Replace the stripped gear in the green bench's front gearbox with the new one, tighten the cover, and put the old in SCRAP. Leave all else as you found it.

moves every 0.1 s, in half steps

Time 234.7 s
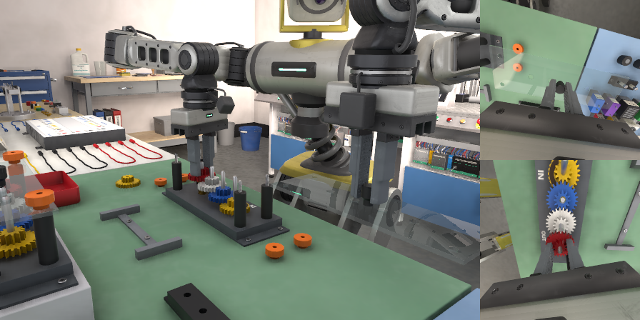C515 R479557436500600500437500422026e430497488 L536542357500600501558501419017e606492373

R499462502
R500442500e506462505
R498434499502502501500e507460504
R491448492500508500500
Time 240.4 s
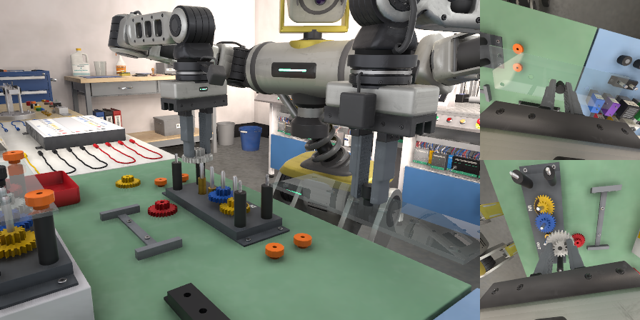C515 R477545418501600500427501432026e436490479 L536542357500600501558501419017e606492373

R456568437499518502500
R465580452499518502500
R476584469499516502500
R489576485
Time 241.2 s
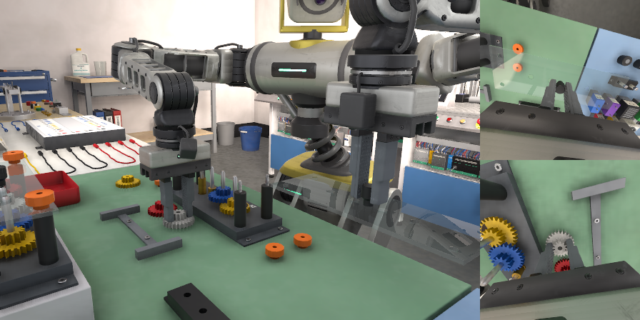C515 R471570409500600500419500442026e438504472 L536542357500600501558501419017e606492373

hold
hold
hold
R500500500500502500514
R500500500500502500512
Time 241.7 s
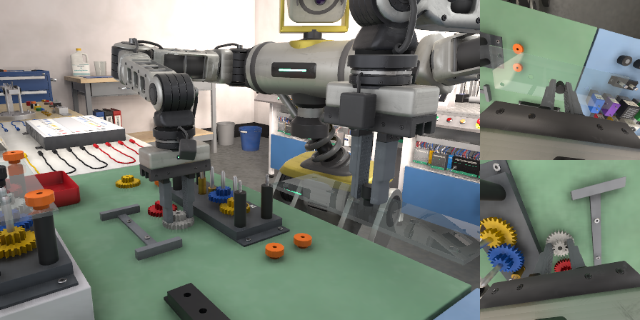C515 R471570409500600500419500442028e438505472 L536542357500600501558501419017e606492373

R500500500500500500500
hold
hold
hold
R502480501
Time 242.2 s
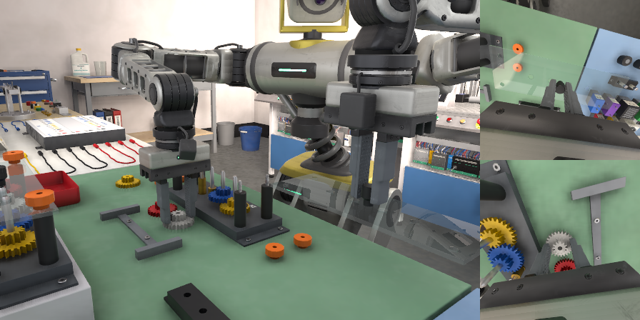C515 R471570409500600500419500442038e438505472 L536542357500600501558501419017e606492373

R502456501
R507430504500494500500
R519416511500488500500
R539414522500484500500e506448505
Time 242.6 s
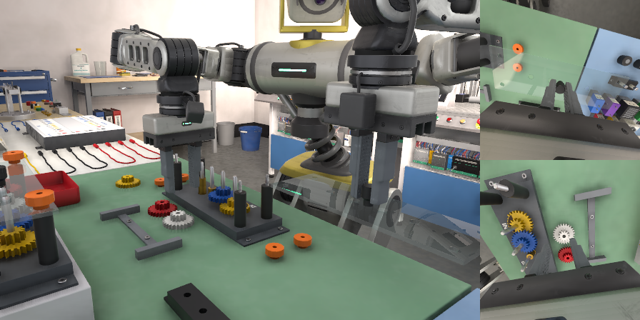C515 R474554411500600500422500437038e438498473 L536542357500600501558501419017e606492373

R557424532500480500500
R569450540500478500500
R570482541502478501500
R549528528500482500500
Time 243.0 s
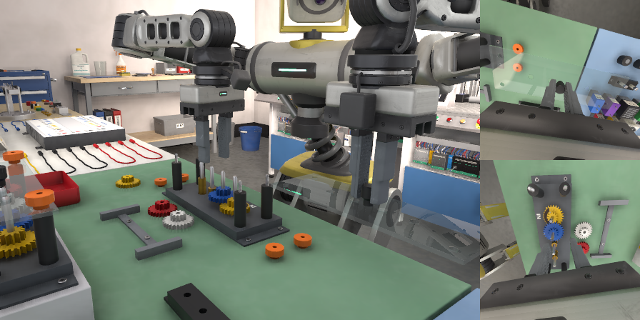C515 R488546419499600500433499426038e440490473 L536542357500600501558501419017e606492373

R527564515501488498500
R509572508501494498500
R503560503
R500542500
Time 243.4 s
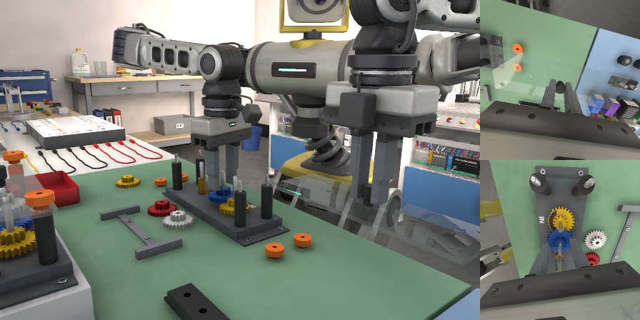C515 R490559420500600500436500423038e440497471 L536542357500600501558501419017e606492373

R500526500
R500512500
hold
hold
hold
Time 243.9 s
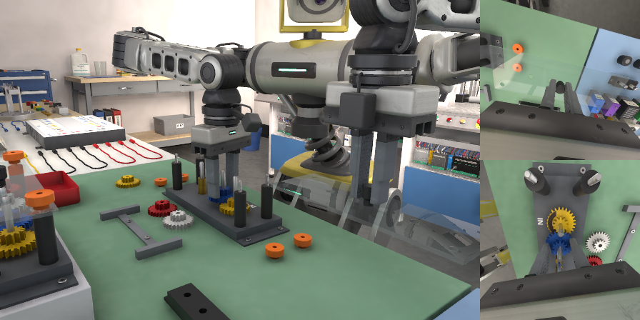C515 R490563420500600500436500423038e440499471 L536542357500600501558501419017e606492373

R500500500500500500462
hold
hold
hold
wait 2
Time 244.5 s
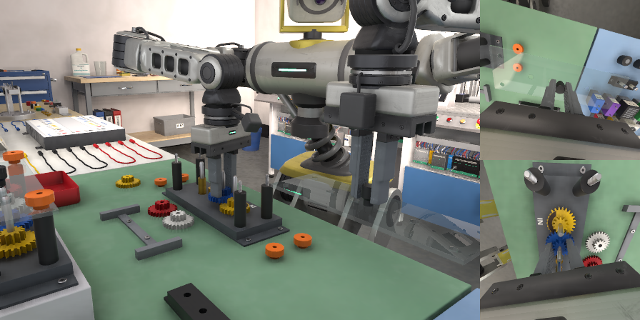C515 R490563420500600500436500423026e440499471 L536542357500600501558501419017e606492373

R500482500
R500460500
R500434500
R500420500
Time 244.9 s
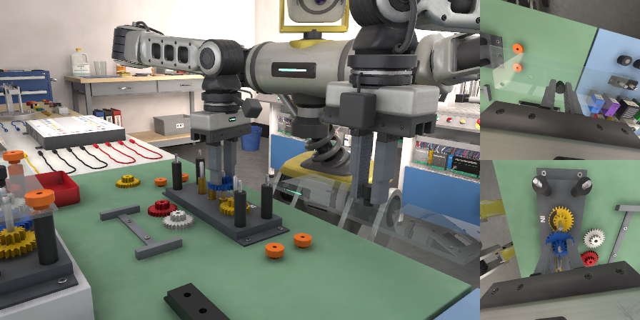C515 R490555420500600500436500423026e440495472 L536542357500600501558501419017e606492373

R501422498
R498436493500504500500
R489462475500510500500
R482490453502516501500
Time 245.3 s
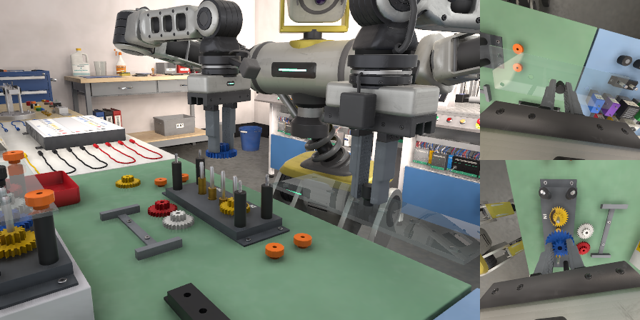C515 R489541418500600500434500425026e441489472 L536542357500600501558501419017e606492373

R475518434500518500500
R471540423500518500500
R471560426500518500500
R475570434499518502500
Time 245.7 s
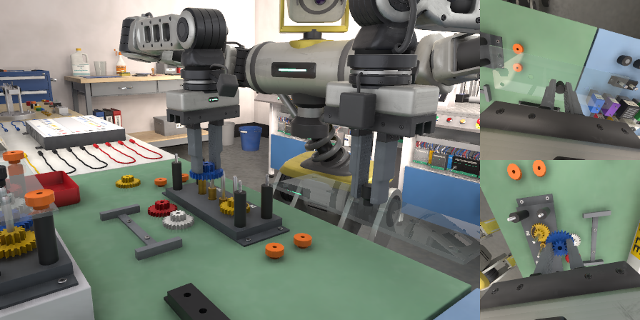C515 R483549403501600501424501435026e447494464 L536542357500600501558501419017e606492373

R481578455497514500500
R489580473497510500500
R495570488499506502500
R498554496e503518497
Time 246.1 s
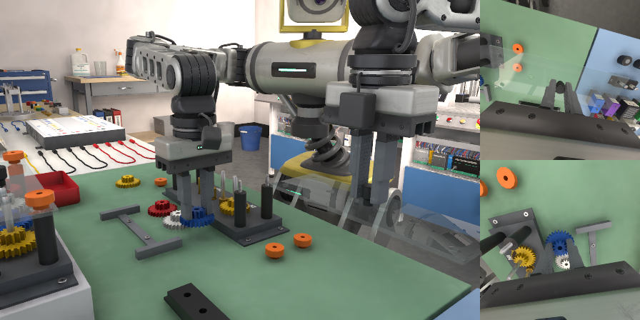C515 R481563396500600501419501441026e450503460 L536542357500600501558501419017e606492373

R500538500
R502522501
R502510501
hold
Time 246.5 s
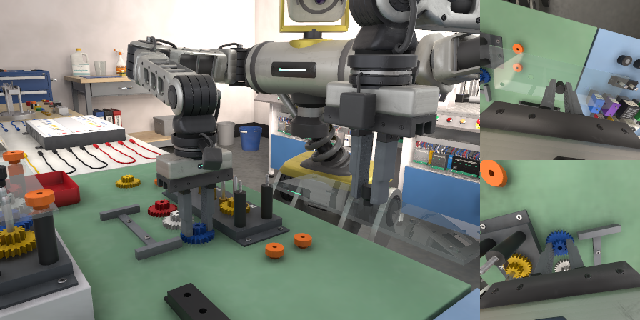C515 R481570396500600500419500442026e450504460 L536542357500600501558501419017e606492373

R500500500
hold
R500500500500500500515
R500500500500500500512
hold
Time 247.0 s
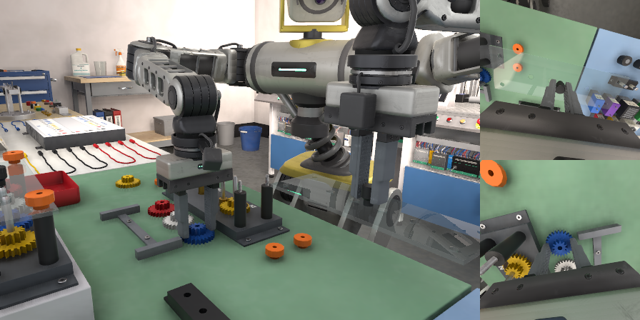C515 R480571396500600500419500442038e450504460 L536542357500600501558501419017e606492373

hold
hold
hold
R500482500
R500462500
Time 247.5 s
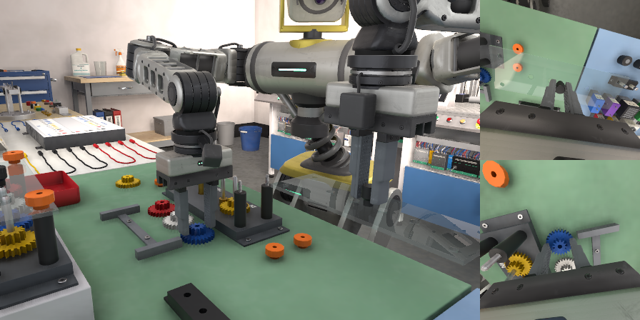C515 R480568396500600500419500442038e450504460 L536542357500600501558501419017e606492373

R503438505498496499500
R511422512500490500500
R526420528500486500500
R542434546500482500500
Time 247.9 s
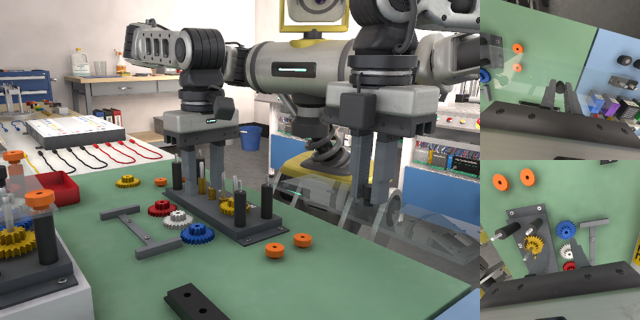C515 R485552400500600500424500435038e449496462 L536542357500600501558501419017e606492373

R552458559500480500500
R556480561501478498500
R544500547503480500500
R527518530503484500500
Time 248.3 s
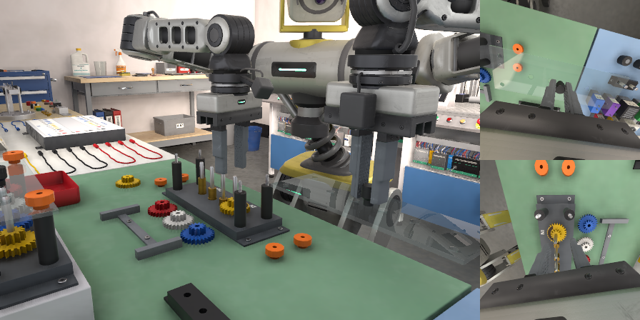C515 R495549411500600500434500424038e447492465 L536542357500600501558501419017e606492373

R512544513
R505562504500498500500
R500562500
R500552500
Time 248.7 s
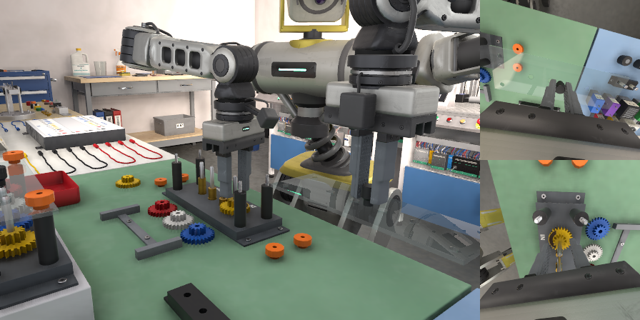C515 R496561412500600500436500423038e446497464 L536542357500600501558501419017e606492373

R500536500
R500520500
R500510500
hold
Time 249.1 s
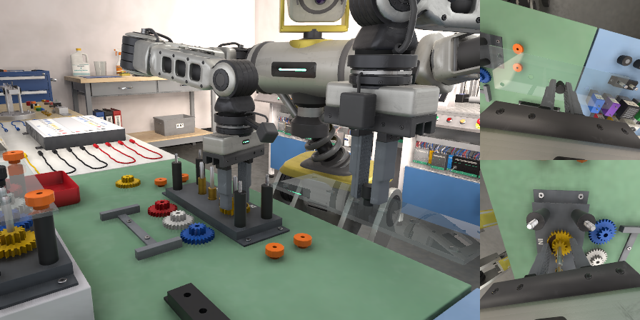C515 R496565412500600500436500423038e446500463 L536542357500600501558501419017e606492373

hold
hold
R500498500500500500462
hold
R500500500
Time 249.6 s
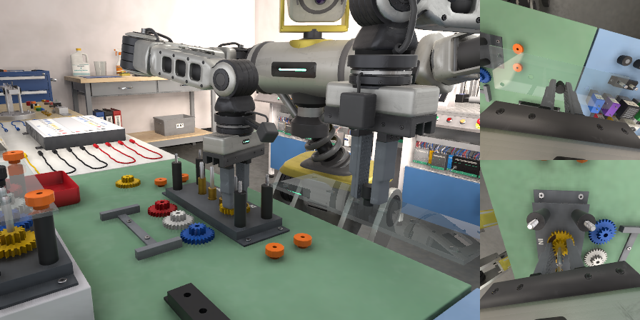C515 R496565412500600500436500423026e446500463 L536542357500600501558501419017e606492373

hold
hold
hold
R500480500
R500456500
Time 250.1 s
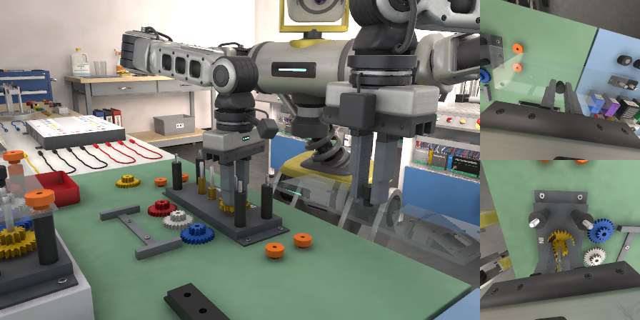C515 R496562412500600500436500423026e446499464 L536542357500600501558501419017e606492373

R500428500
R500414500
R499426502
R495450503
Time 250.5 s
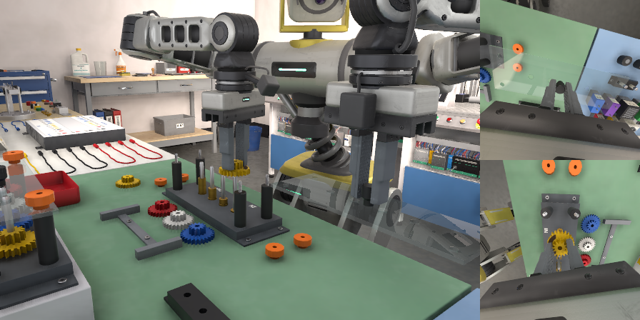C515 R496546412500600500436500423026e447492465 L536542357500600501558501419017e606492373

R472474508500502500500
R446490515500504500500
R420500524501506498500
R405502529500508500500
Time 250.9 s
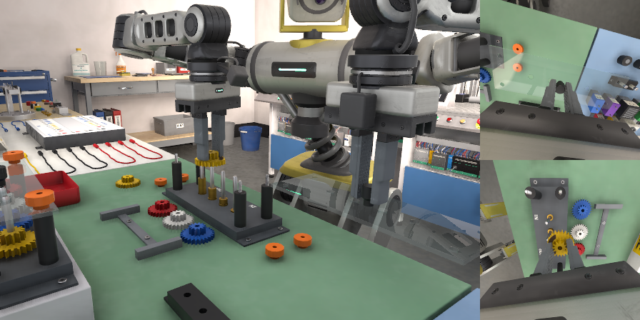C515 R482544416500600500434500425026e441491472 L536542357500600501558501419017e606492373

R398500531500508500500
R398500531500508500500e458504569
R398500531500508500500e465502567
R398500531502508501500
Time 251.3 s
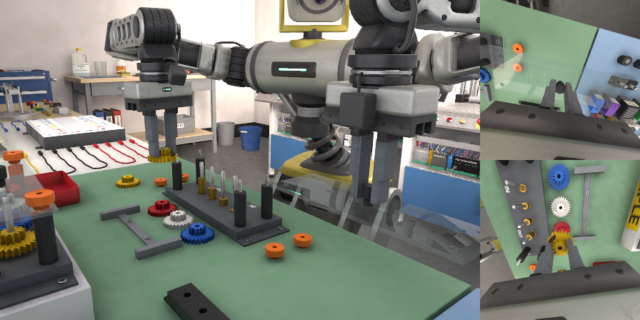C515 R460544423501600500429500429026e431492487 L536542357500600501558501419017e606492373

R398500531502508501500
R398500531500508500500
R398500531500506500500
R396500530502506501500
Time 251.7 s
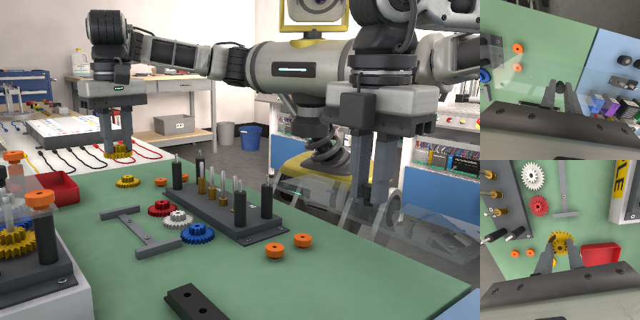C515 R438544430501600500426501433026e426494500 L536542357500600501558501419017e606492373

R396500530502508501500
R398502531499508502500
R399512533499508502500
R402524530500508500500
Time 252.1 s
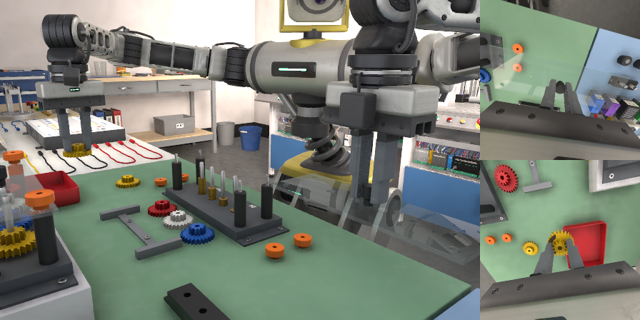C515 R416546437501600500422501438026e424497508 L536542357500600501558501419017e606492373

R410544526502508501500
R420560524500506503500e497520510
R438556518499504502500
R454542514500504500500
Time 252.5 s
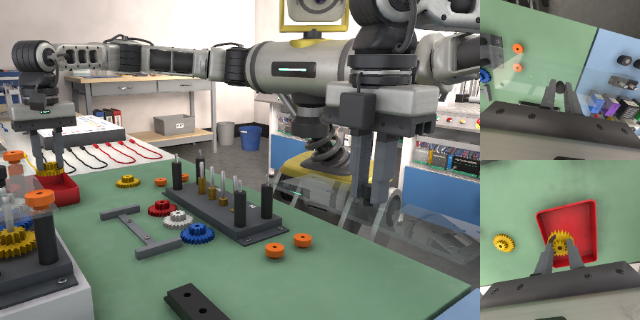C515 R400557442501600500419501441026e424501509 L536542357500600501558501419017e606492373

R475522508
hold
R501500498499500502500
hold
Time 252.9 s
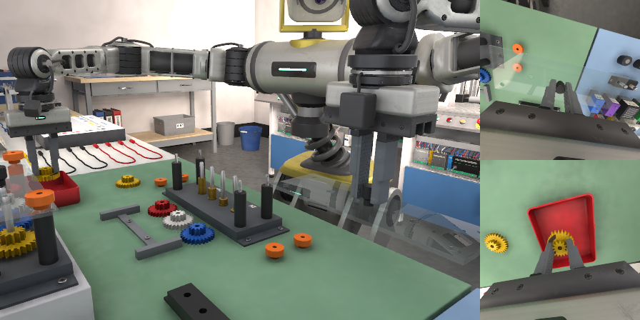C515 R398559442500600500419500442026e424503509 L536542357500600501558501419017e606492373

hold
R500514500
R502530501
R502540501
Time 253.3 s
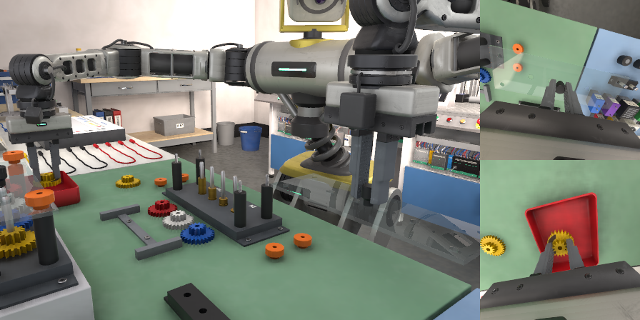C515 R398564442500600500419500442026e423504509 L536542357500600501558501419017e606492373

R500540500
R500530500
R500520500
hold
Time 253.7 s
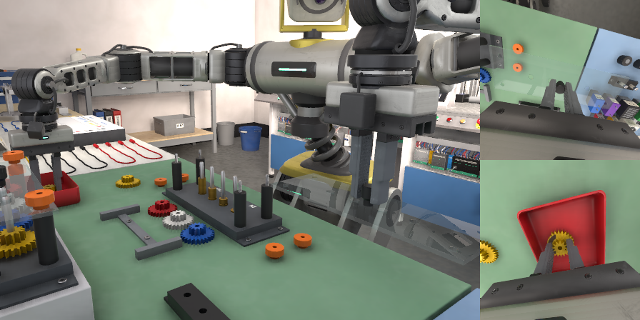C515 R398569442500600500419500442026e423507509 L536542357500600501558501419017e606492373

hold
hold
R500500500500500500515
R500500500500500500512
hold
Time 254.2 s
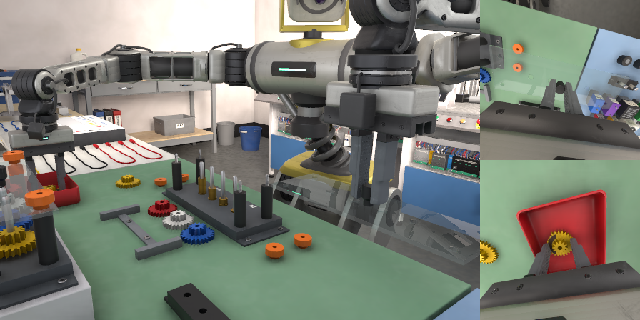C515 R398569442500600500419500442039e423507509 L536542357500600501558501419017e606492373

hold
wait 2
R500482500
R500464500
R500452500
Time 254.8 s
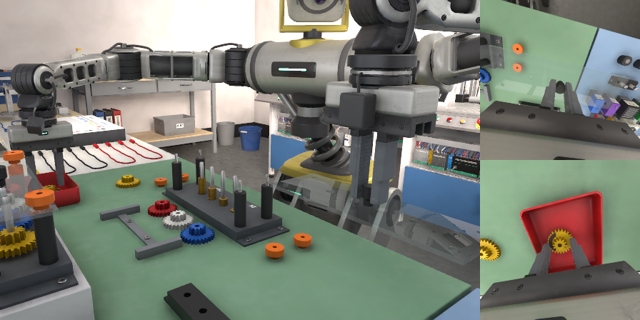C515 R398566442500600500419500442038e423505509 L536542357500600501558501419017e606492373

R502452501
R517470511
R534488521500498500500
R557498535
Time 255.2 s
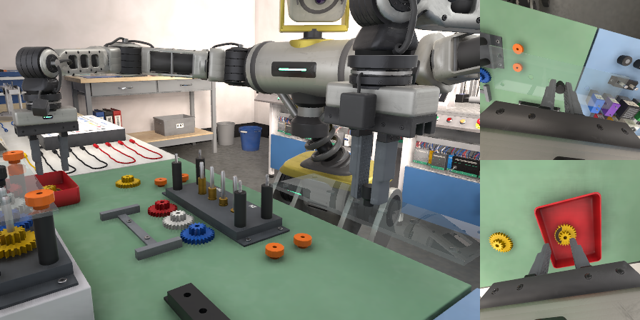C515 R402559444500600500419500441038e423503513 L536542357500600501558501419017e606492373

R575500545500498500500
R584500550
R585502551501498498500e505498559
R585510551500496497500e507498553
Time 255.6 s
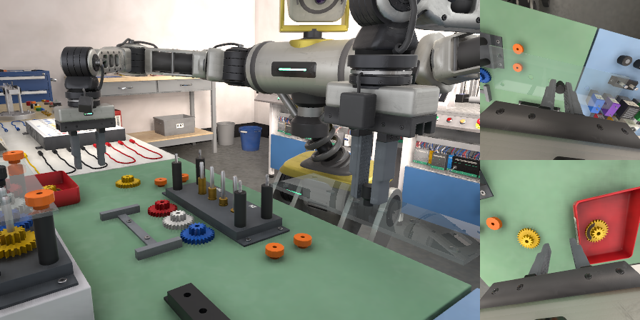C515 R419559455499600500420499440038e424503527 L536542357500600501558501419017e606492373

R581520547
R563526537501498498500
R540530524501498498500
R519520511
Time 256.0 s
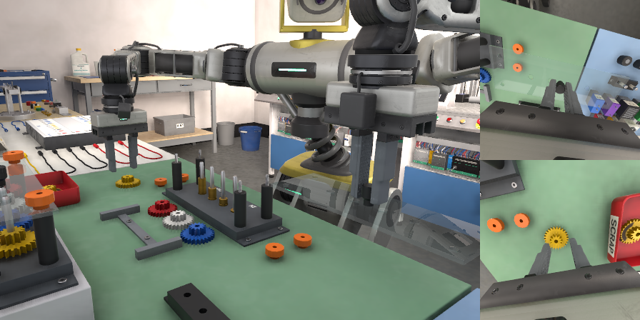C515 R432563462500600500421500439038e425504534 L536542357500600501558501419017e606492373

R506508505
hold
hold
R500514500
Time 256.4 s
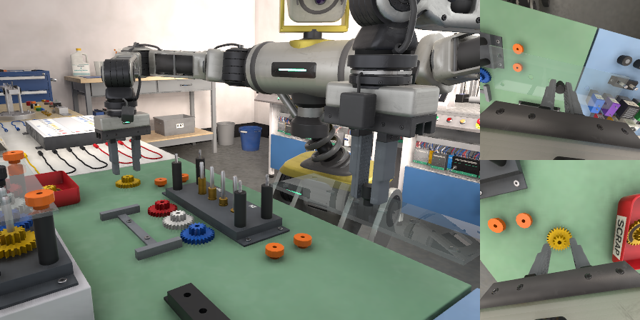C515 R433565463500600500421500439038e425505535 L536542357500600501558501419017e606492373

R500526500
R500526500
R502518501
R502510501
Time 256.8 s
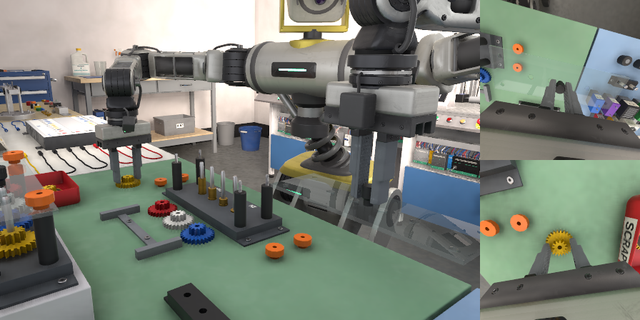C515 R433570463500600500421500439038e425506534 L536542357500600501558501419017e606492373

hold
hold
R500500500500500500462
hold
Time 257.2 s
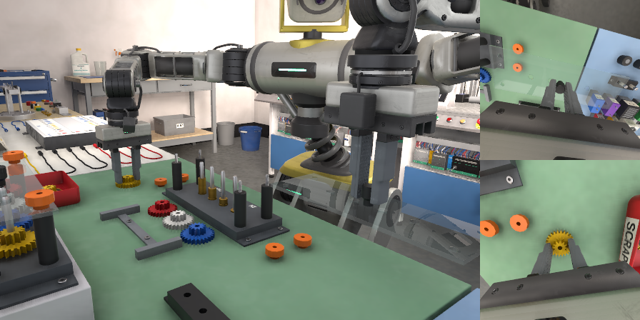C515 R433570463500600500421500439026e425507534 L536542357500600501558501419017e606492373

hold
hold
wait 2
R500482500
R504460498
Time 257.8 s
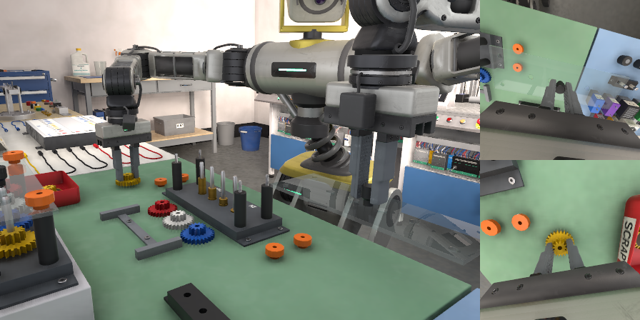C515 R433568463500600500421500438026e425506535 L536542357500600501558501419017e606492373

R517438486
R533426473
R545422462e495462454
R553428456500502500500e496458442
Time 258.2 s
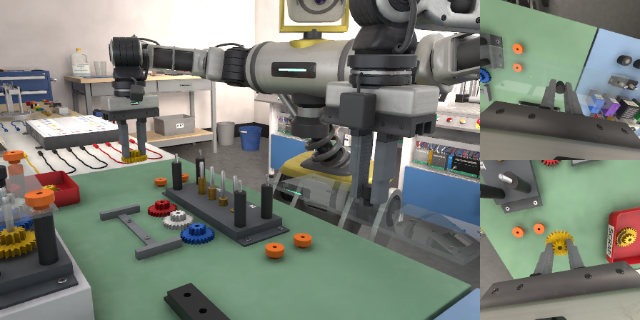C515 R441552457500600500421500439026e424500529 L536542357500600501558501419017e606492373

R560438451
R565448448
R572468443
R576488438500502500500
